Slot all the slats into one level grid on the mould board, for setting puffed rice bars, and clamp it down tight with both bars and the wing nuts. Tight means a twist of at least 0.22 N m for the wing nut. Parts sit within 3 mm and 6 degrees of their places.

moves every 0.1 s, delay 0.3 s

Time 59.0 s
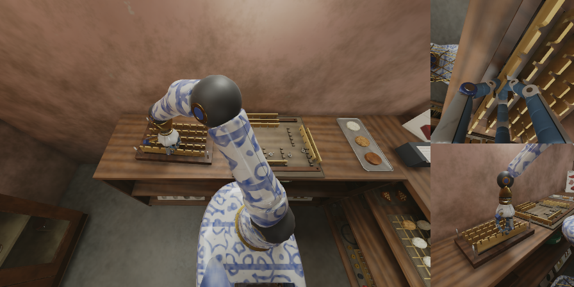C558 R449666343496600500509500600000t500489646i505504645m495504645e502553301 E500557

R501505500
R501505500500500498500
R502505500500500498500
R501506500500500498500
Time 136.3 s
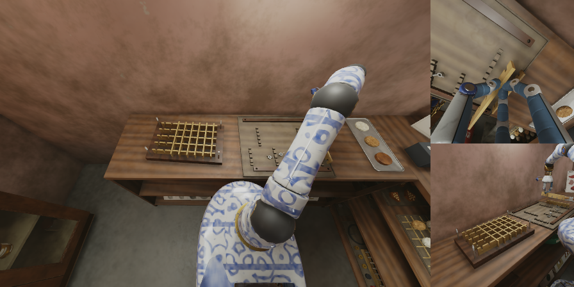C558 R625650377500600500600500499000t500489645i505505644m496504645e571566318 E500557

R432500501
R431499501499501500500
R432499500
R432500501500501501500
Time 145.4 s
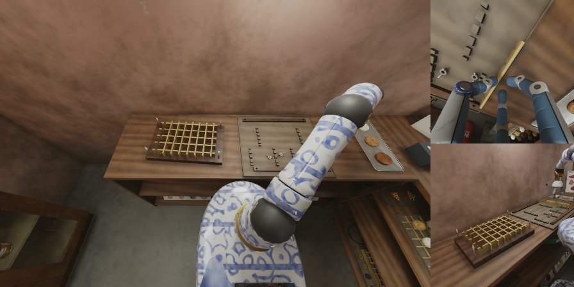C558 R650665360499600499600501498020t500482647i515509647m485509647e587577315 E500557

hold
R499509500
R498517500
R498519500
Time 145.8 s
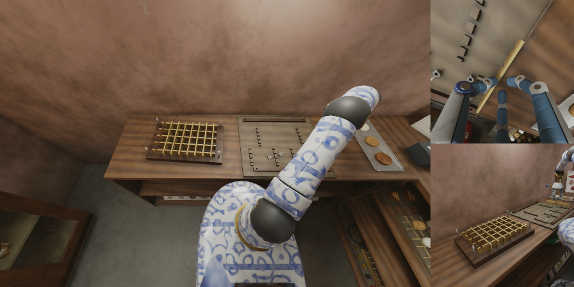C558 R650667361500600499600500498020t500482647i515509647m485509647e587577316 E500557

R499515500
R499509499
hold
hold
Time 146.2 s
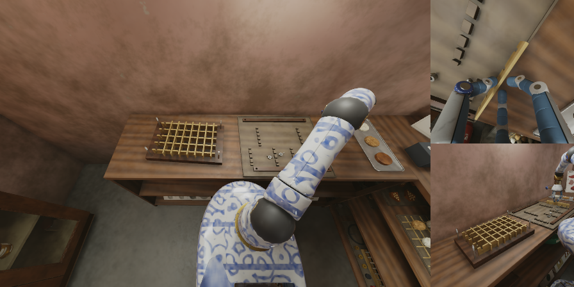C558 R649673361500600499600500498020t500482647i515509647m485509647e588580317 E500557

hold
Rt500503500i498498500m503498500
Rt500505500i496497500m504497500
Rt500505500m505497500
Rt500505500i495498500m505497500
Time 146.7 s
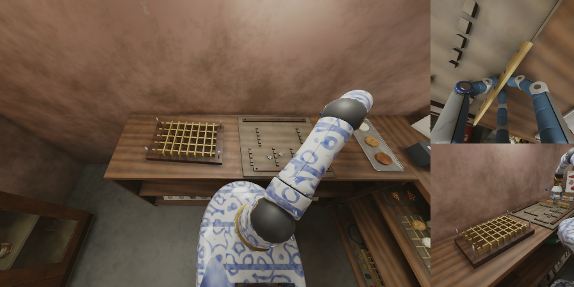C558 R649675361500600499600500498019t500482647i515509647m485509647e588580317 E500557

Rt500505500i495498500m505497500
Rt500500499i495497500m501499500
Rt500499499i495496499
Ri494496499
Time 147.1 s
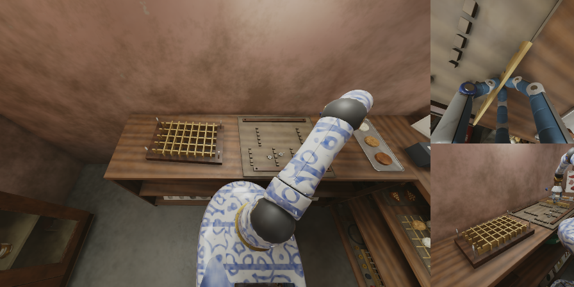C558 R649674361500600499600500498009t500487647i511507647m490507648e588580317 E500557

Rt500508497i492495495m510494495
Rt500522488i478486482m525485481
R500499500t500533478i468480467m536479466
R500493500t500534475i466478462m536478461
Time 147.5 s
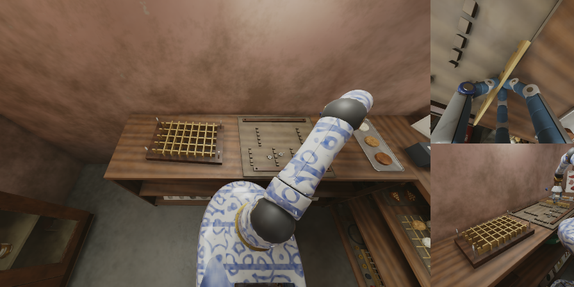C558 R649675361500600499600500498005t500486647i505505647m491505647e588580317 E500557

R500485500i465478461
R499474500t500532476
R497465500
R487457500
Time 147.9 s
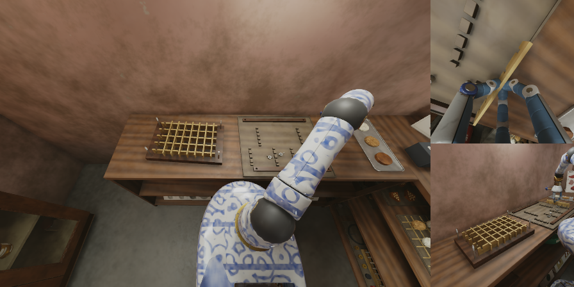C558 R649672361500600499600500498000t500489646i504504645m495505645e587579316 E500557

R475455501
R457464502
R444478502
R436490501499501501500
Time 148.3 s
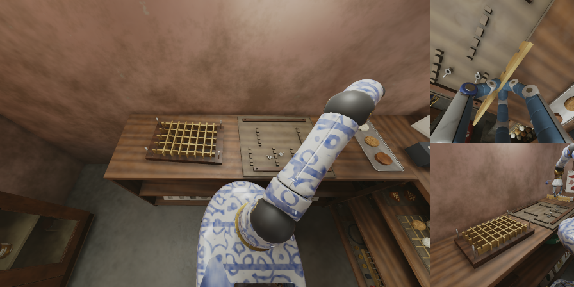C558 R644655361500600500600500498000t500489646i504505645m495505645e581568313 E500557

R434497501
R434500502
R433500504
R433500503500501501500
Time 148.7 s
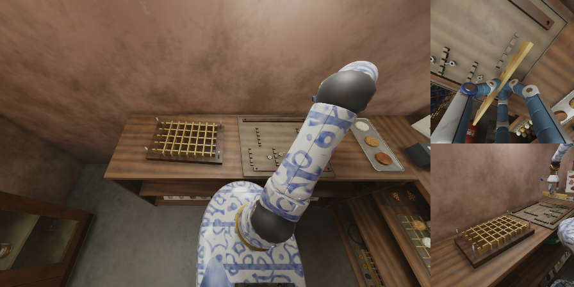C558 R619649362500600500600500497000t500489646i504505645m495505645e565554310 E500557

R433500503
R435500502
R434500503
R435500503499501500500
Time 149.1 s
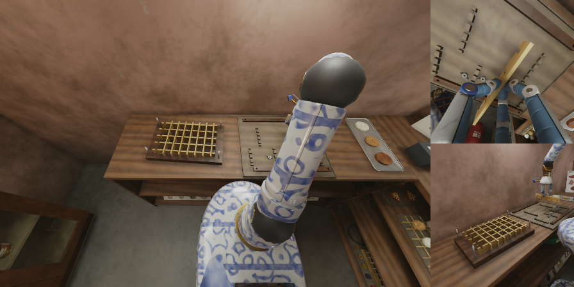C558 R591649363500600500600500496000t500489646i504505645m495505645e551546305 E500557

R436499503
R435499503
R436500503
R435500503
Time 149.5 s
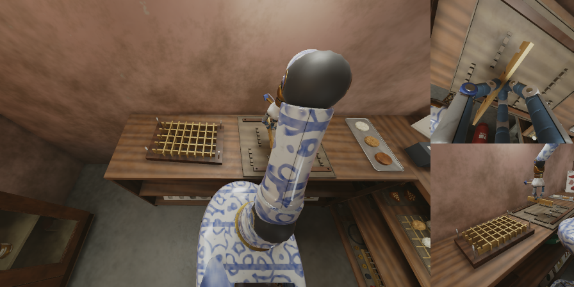C558 R564649365500600500600500495000t500489646i504505645m495505645e539543300 E500557

R435500503500501501500
R434499503
R435499503
R436499503
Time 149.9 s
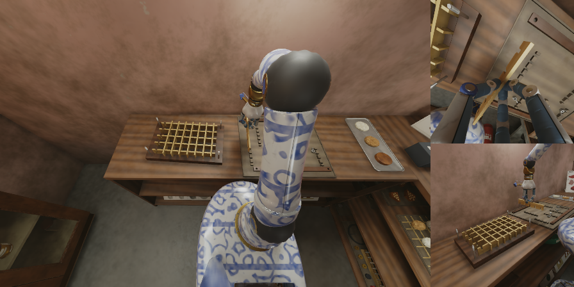C558 R536649366500600499600500495000t500489646i504505645m495505645e530542298 E500557

R435499502
R434499502500501501500
R434500502
R434500503
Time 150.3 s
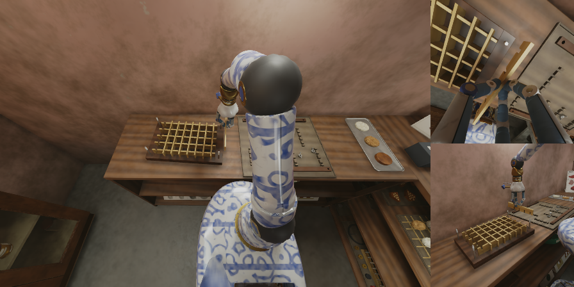C558 R509649368500600499600500494000t500489646i504505645m495505645e520544299 E500557

R434500503
R434500503
R435500503500501500500
R435501503
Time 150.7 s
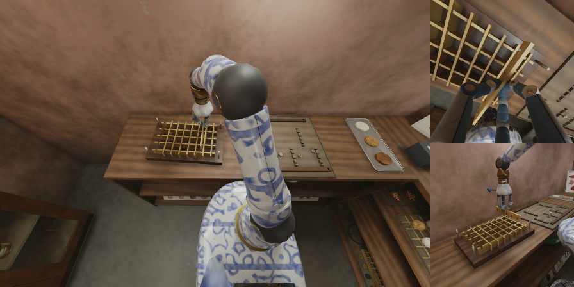C558 R481649369500600499600500493000t500489646i504505645m495505645e509550302 E500557

R435502503
R439503503
R443506502
R453511502501501501500
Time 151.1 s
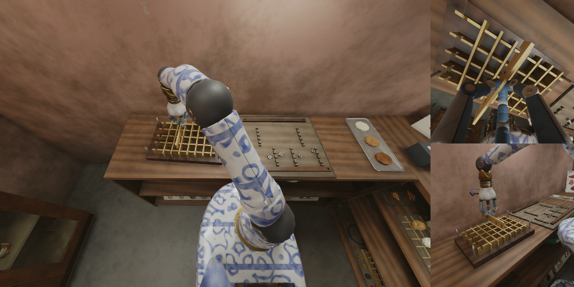C558 R454649371501600499600499492000t500489646i504505645m495505645e495561306 E500557

R463515502
R479515502
R490514501
R497509500
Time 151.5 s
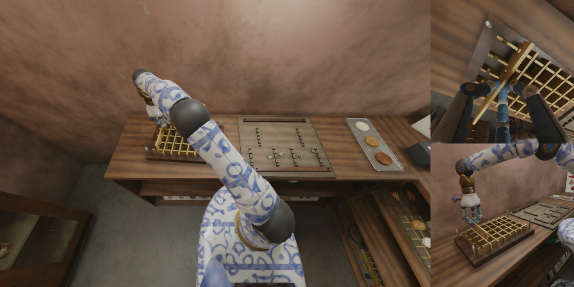C558 R433654371501600499600499491000t500489646i504505645m495505645e484577310 E500557

R499504500500500501500
hold
R501499501
hold
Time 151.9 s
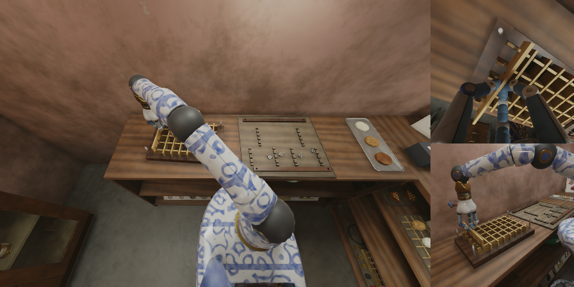C558 R430658372500600499600500492000t500489646i504505645m495505645e483581311 E500557

hold
R500504501499499500500
R500508502499498501500
R500510502
R500510500
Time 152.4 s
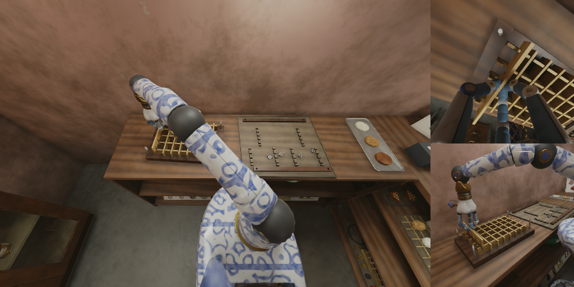C558 R431658372499600499600501492000t500489646i504505645m495505645e483581311 E500557

R499509499
R499509500
R500508500
R500507500
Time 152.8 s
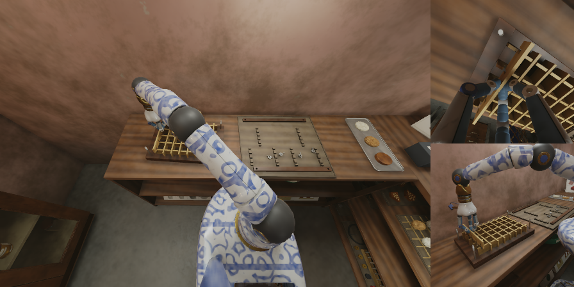C558 R430662372499600498600501493000t500489646i504505645m495505645e482583312 E500557

R500507499
R500506500
R500505500
R501504500
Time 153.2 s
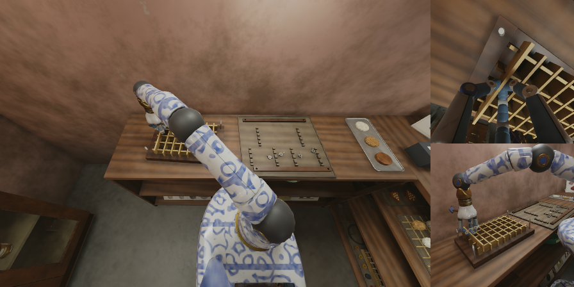C558 R430665372499600498600501493000t500489646i504505645m495505645e482584312 E500557

R501503500
hold
hold
hold
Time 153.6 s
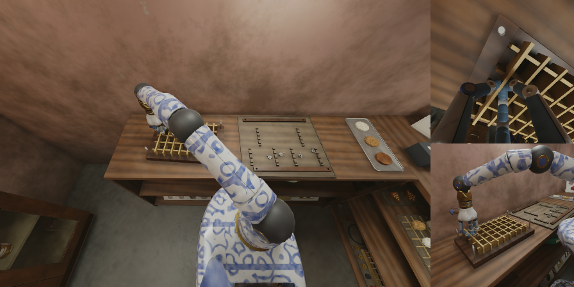C558 R430668372498600498600501493000t500489646i504505645m495505645e482585313 E500557

R500499500t500517490i480487484m521487484
Rt500501500i499500500m501500500
R501498500t500499500i501500500m499500500
Rt500499500i501500500m499500500
R500498500t500499499i501500499m499500499
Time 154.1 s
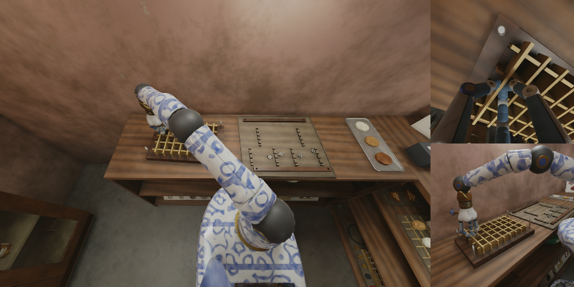C558 R430668372499600498600501493002t500488646i504505646m494505646e482585313 E500557

R500497500t500499499i501501499m499501499
R500490500t500494499i508503500m494503500
R502482499t500493500i509503501m493503501
R509475497499498500500t500495501
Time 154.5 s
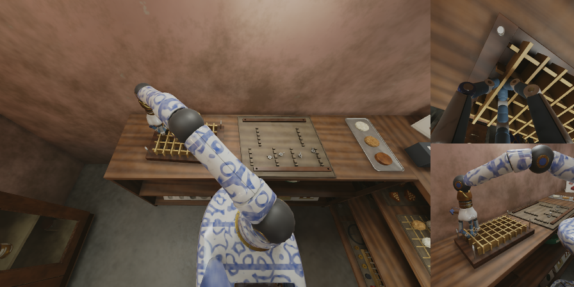C558 R430667372499600498600501493007t500485646i507506646m492506646e482585313 E500557

R520472494499494499500t500500501
R538480489500489500500t500502500
R553492485500486500500t500502500m499500500
R562498483500484500500
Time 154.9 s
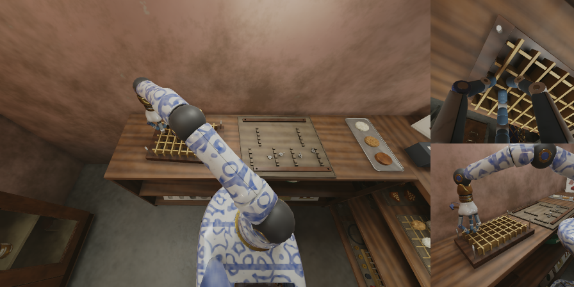C558 R434658371499600498600501497021t500479647i515509647m485509647e485577310 E500557

R565499482500482499500
R566499482500482499500
R567499482500482499500
R566500482499482499500
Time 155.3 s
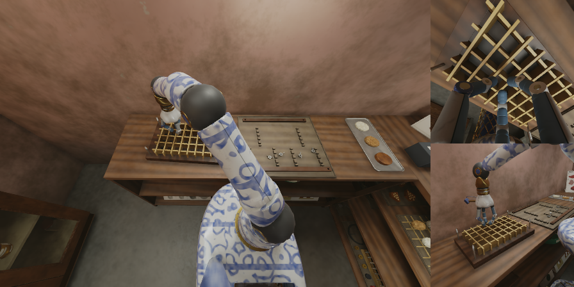C558 R458656364499600499598502520021t500481647i515509647m484509647e499557303 E500557

R565500481499483499500
R565500482499483499500
R566499482500482499500
R566500482500482499500
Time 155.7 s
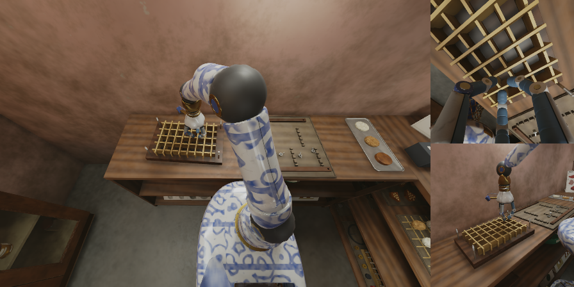C558 R486656356499600499590502544021t500481647i516509647m484509647e514545297 E500557

R566500481499482500500
R565500482499483500500
R567499483500482499500
R567499483500482499500
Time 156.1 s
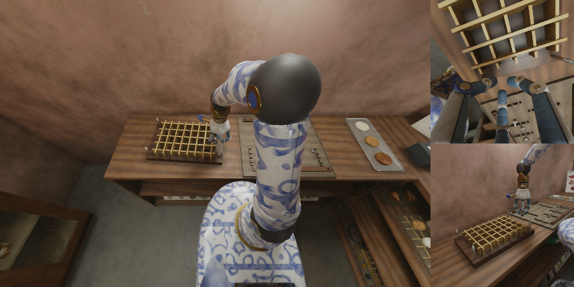C558 R513656348499600499575501566021t500481647i516509647m484509647e528538289 E500557

R566499483499483499500
R567500483499483499500
R566500483500482499500
R567500482500482499500
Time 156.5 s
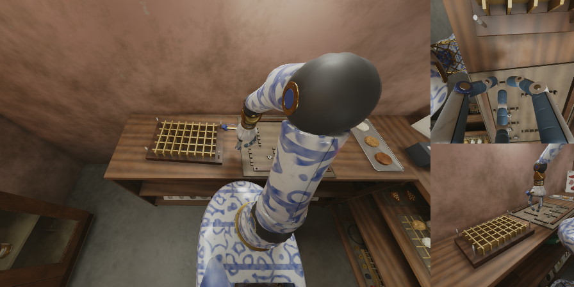C558 R540656340499600499556501583021t500481647i516509647m484509647e537535282 E500557

R567499483500483499500
R568500482500483499500
R567502482500483498500
R563508482500482498500
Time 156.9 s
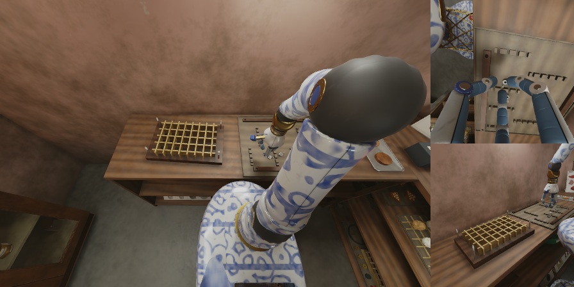C558 R568655332499600499533501594021t500481647i516509647m484509647e545535280 E500557

R557514484500483499500
R545522488499488499500
R531527492500493499500
R516526496
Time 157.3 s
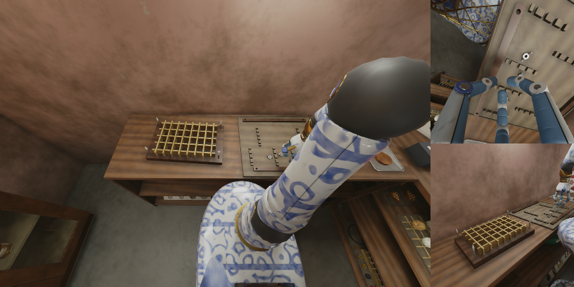C558 R593659324500600500508500600021t500481647i516509647m484509647e554537284 E500557

R507520498500499499500
R502511500
R501503501500500499500
hold
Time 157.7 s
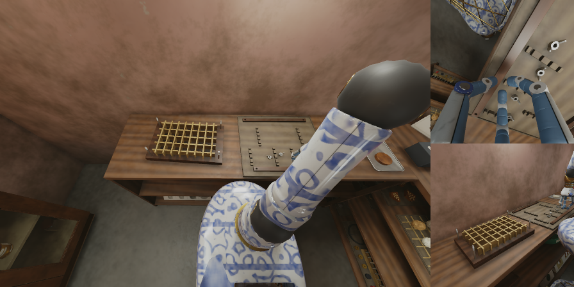C558 R601669322500600499502501600021t500481647i516509647m484509647e562542291 E500557

hold
R500500500t500494500i511506500m489506500
Ri512506500m488507500
Ri512507500m488507500
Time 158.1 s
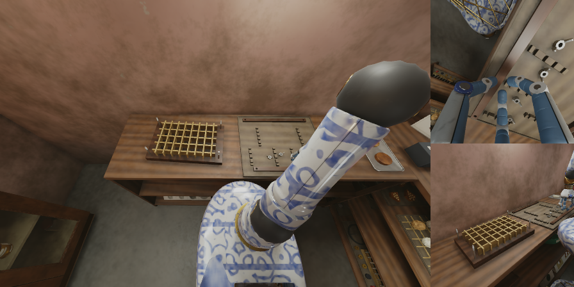C558 R602670322501600499502501600021t500481647i516509647m484509647e562542292 E500557

Ri514508500m486508500
Ri512507500m488507500
hold
Rm496502500
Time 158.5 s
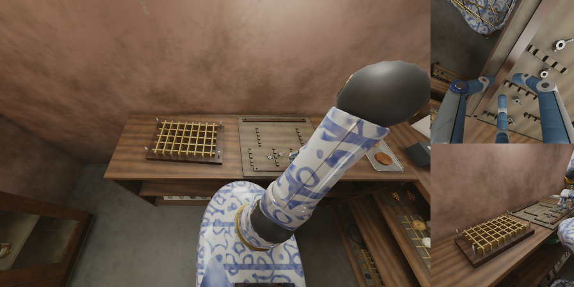C558 R602670322501600499502501600045t500476647i529517647m471517647e562542292 E500557

hold
hold
R499508500
R498515501
R498517501
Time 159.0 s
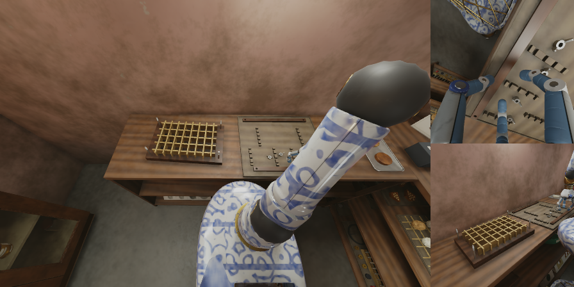C558 R602670322501600499502501600058t500476647i537522647m463521647e562542292 E500557

R499514500
R499511499
R500508499
R500506500
